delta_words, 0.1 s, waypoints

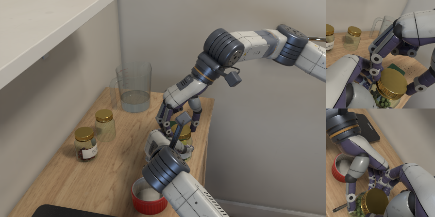R 40 509 726, 0 100 0, -97 0 -26, 42, tips 18 16 124, 23 73 125, 5 73 125, -10 43 56, -22 42 51. L 37 549 721, 56 51 65, 76 1 -65, 51, tips 14 -14 124, 21 -80 125, 4 -80 125, -13 -75 122, -28 -75 109. Camera 656, 0 53 85, 100 0 0

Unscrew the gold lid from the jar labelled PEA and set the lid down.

R left 1 up 5 near 1 ccw 11 close 16t501547482i498478494m500479492r500500500l501499501 L right 1 down 1 away 1 cw 13 close 15t502456485i499527494m501516497r501506499l500500500
